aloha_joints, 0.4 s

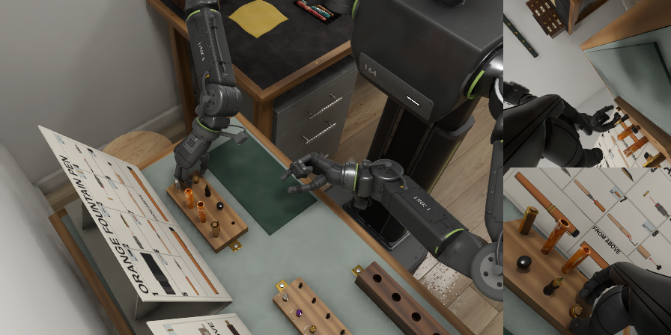R joints 96 51 -123 115 39 -54 88, 515 -200 49, 0 0 -100, 100 1 0, 26, tips 13 20 105, 20 59 105, 5 58 105, -9 34 55, -18 33 50. L joints 63 41 -116 133 -49 -51 18, 386 -22 103, 96 -26 -14, 26 97 0, 11, tips 12 -23 104, 13 -56 105, 5 -37 62, -8 -34 55, -18 -33 50. Torso joints 737. Base. Camera 791 344 917, -37 -45 -81, -78 63 0
[1.108, 0.708, -2.032, 2.325, -0.861, -0.893, 0.310, 0.13, 0.012, -0.023, 0.104, 0.013, -0.056, 0.105, 0.005, -0.037, 0.062, -0.008, -0.034, 0.055, -0.018, -0.033, 0.050, 1.681, 0.889, -2.149, 2.010, 0.676, -0.938, 1.531, 0.32, 0.013, 0.020, 0.105, 0.020, 0.059, 0.105, 0.005, 0.058, 0.105, -0.009, 0.034, 0.055, -0.018, 0.033, 0.050, 0.737, 0.000, 0.000, 0.000]

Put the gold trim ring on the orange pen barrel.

[1.108, 0.708, -2.032, 2.325, -0.862, -0.893, 0.311, 0.13, 0.012, -0.023, 0.105, 0.012, -0.056, 0.106, 0.005, -0.037, 0.062, -0.009, -0.034, 0.056, -0.018, -0.033, 0.050, 1.647, 0.881, -2.148, 1.992, 0.641, -0.929, 1.550, 0.33, 0.013, 0.020, 0.105, 0.020, 0.059, 0.105, 0.005, 0.058, 0.105, -0.009, 0.034, 0.055, -0.018, 0.033, 0.050, 0.737, 0.000, 0.000, 0.000]
